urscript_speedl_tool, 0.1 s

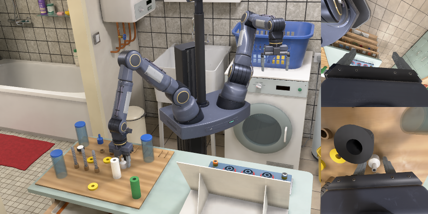R -271 1097 1495, 0 100 0, 93 0 -38, 49. L 538 772 1796, -2 98 -20, 99 0 -12, 110. Base. Camera 1125, -4 47 88, 100 8 0

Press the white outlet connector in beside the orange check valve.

speedl(in_tool([-0.004, 0.000, 0.008, 0.00, 0.00, 0.00]), a=5) # right
rq_move(201) # right
speedl(in_tool([0.000, 0.000, 0.000, 0.00, 0.00, 0.00]), a=5) # left
rq_move(0) # left
set_base([0.000, 0.000, 0.00])
